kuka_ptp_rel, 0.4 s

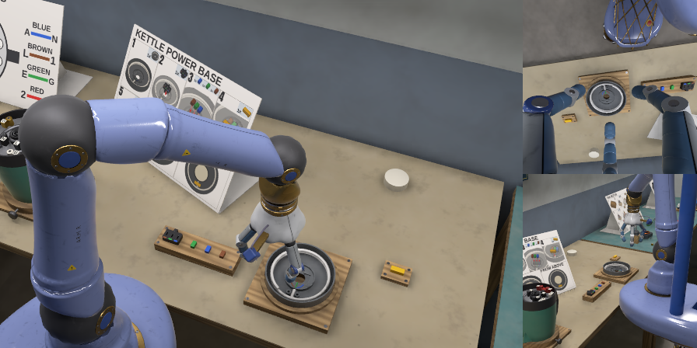R joints 0 5 -40 121 4 56 -99, 331 -210 217, -1 0 -100, 54 84 0, 75, tips 0 -48 147, 38 22 147, -38 22 147. Torso joints 528. Base. Camera -231 -458 1117, 60 30 -74, 45 -89 1

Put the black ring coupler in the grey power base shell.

PTP_REL {A1 0.39, A2 7.58, A3 0.28, A4 -1.57, A5 6.35, A6 -4.11, A7 10.75}
GRIP(51.3)
SET_thumb({thumb_x 0.0, thumb_y 9.4, thumb_z -2.0})
SET_index({index_x -12.6, index_y -7.8, index_z -3.0})
SET_middle({middle_x 12.5, middle_y -7.8, middle_z -3.0})
